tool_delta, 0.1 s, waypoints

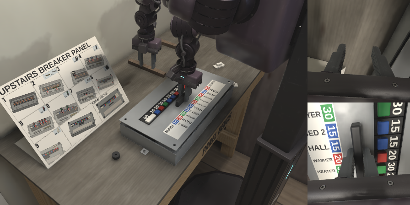R 107 654 794, 0 100 0, -81 0 59, 14. L -34 628 981, 0 100 0, 92 0 -39, 44. Base. Camera 1572, -1 65 76, 100 1 0

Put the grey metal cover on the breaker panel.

R501499507500500501487 L499500500500500499500 B500500500
